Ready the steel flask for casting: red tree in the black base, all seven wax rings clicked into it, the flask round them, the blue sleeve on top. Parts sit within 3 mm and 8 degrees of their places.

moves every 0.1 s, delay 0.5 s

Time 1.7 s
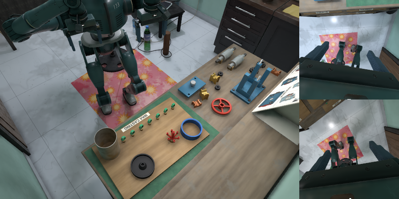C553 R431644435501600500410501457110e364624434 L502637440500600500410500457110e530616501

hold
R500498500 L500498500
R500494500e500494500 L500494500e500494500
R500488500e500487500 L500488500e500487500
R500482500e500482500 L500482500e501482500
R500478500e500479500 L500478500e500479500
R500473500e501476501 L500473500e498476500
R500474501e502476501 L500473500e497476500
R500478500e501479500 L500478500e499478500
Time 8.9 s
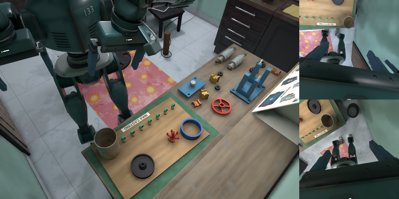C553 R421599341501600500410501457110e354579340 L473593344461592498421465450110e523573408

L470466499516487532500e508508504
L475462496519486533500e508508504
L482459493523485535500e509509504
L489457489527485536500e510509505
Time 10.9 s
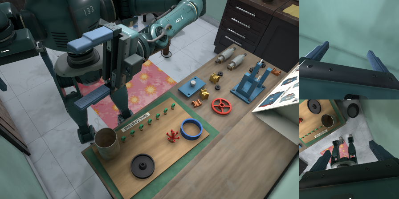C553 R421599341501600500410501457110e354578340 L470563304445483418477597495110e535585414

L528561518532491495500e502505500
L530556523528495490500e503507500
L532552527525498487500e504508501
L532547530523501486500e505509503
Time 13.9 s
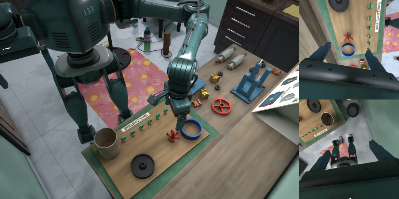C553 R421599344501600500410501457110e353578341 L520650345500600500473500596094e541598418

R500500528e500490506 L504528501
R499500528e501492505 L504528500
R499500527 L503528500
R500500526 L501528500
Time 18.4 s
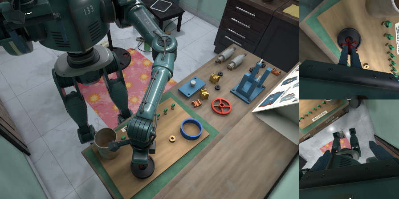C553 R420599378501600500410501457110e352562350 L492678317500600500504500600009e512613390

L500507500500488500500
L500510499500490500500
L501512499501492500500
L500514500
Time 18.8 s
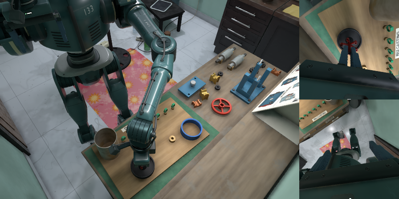C553 R420599378501600500410501457110e352562350 L492679317500600500493500600009e512614389

L500516500
L500516500500500500500
hold
hold
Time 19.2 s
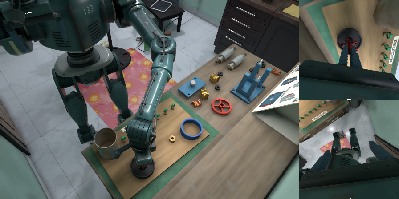C553 R420599378501600500410501457110e352562350 L492679317500600500477500597009e512615389

L500507500
L500499499
L500486499
L500487501e503490501
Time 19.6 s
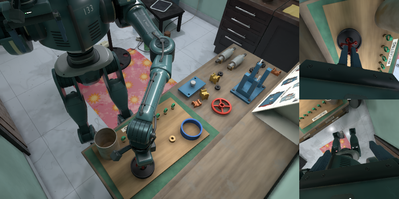C553 R420599378501600500410501457110e352562350 L492680317500600500473500596009e511615389

L500493500
hold
R501500500
hold
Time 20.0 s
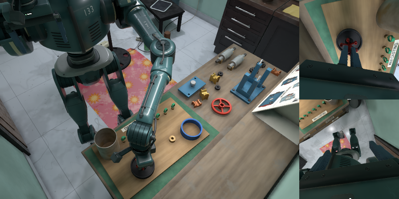C553 R420599377501600501410501457110e352562350 L492680317500600501473499596009e511615389

hold
L500503499
L501505498500499500500
L501505499500493500500
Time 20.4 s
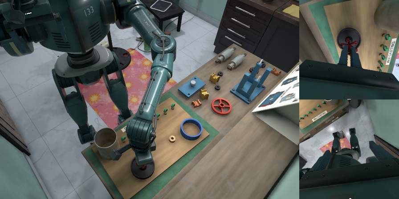C553 R420599378501600500410501457110e352563350 L492678317500600500473500596009e512613389

L500504500500486500500
L500504500500483500500
L500504500500485500500
L500504500500496500500
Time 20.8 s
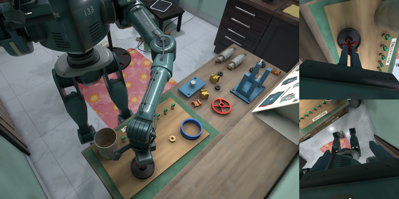C553 R420599378501600500410501457110e352563350 L492678317500600500473500596009e511613389

L500506500500509500500
L500509500500517500500
L500511500500518500500
L500513500500511500500
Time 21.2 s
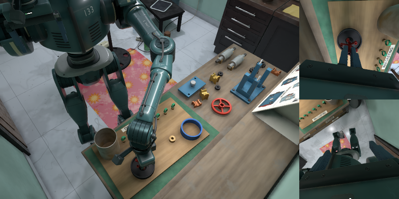C553 R420599378501600500410501457110e352563350 L493680316500600500458500591009e511615389

L500515499
hold
L500501500499501500500
hold
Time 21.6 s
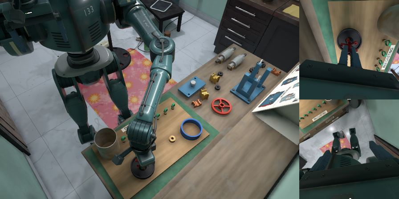C553 R420599378501600500410501457110e352563350 L493680316500600500466500594009e511615389

hold
L500502499500500500506
hold
hold
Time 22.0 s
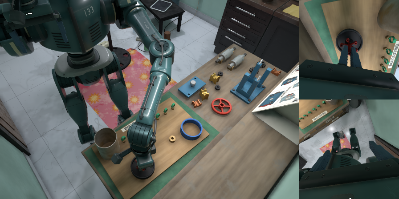C553 R420599378501600500410501457110e352563350 L493684316500600500472500596009e510617389

L500499500
hold
hold
hold
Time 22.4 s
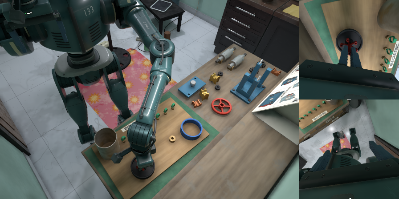C553 R420599378501600500410501457110e352563350 L493684316500600500473500596010e511617389

L500493500
L500484501500500500507e503489500
L498476504500499501500e508484503
L496476511500497501500
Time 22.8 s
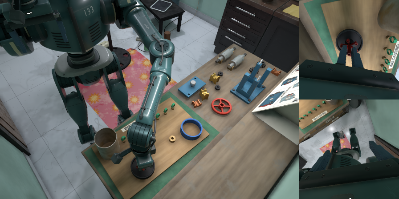C553 R420599378501600500410501457110e352563350 L492684316500600500473500596015e511617389

L492485525499492502500
L487497539499488503500
L485509548499485504500e538500529
L484516550498484505500e534503529
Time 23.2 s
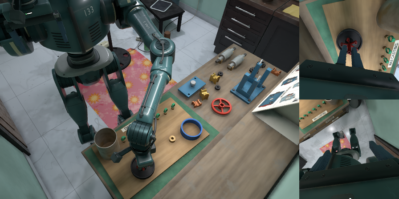C553 R420599378501600500410501457110e352562350 L492680317500600500473500596022e512613389

L484519549499485505500
L485519544499486504500
L489522531500490503500
L493524519500494502500
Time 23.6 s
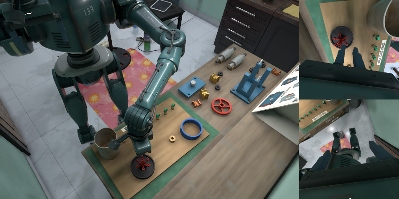C553 R420599378501600501410501457110e352563350 L488675329497600498461501592022e526611398

L497520508
L499514502500499500500
hold
L500502500
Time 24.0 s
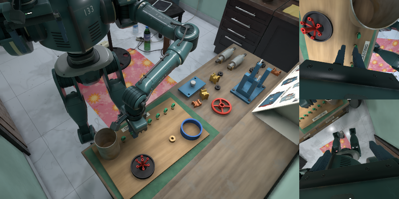C553 R420599378501600501410501457110e352562350 L482682348492600494442501581022e535614408

hold
hold
L500500500500500500485
hold
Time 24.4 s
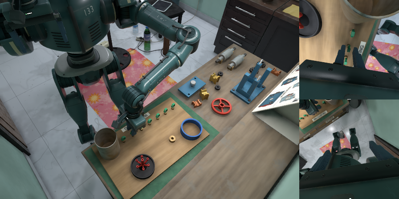C553 R420599378501600501410501457110e352562350 L481690351492599494439500579022e535618409

hold
hold
hold
hold
hold
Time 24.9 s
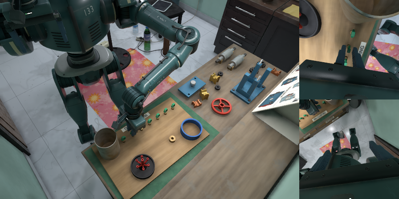C553 R420599378501600500410501457110e352562350 L481690351492599494439500579010e535618409

hold
L500493500
L500485499
L501477492
L503474483e495484492
Re498499502 L505476469
L508480457
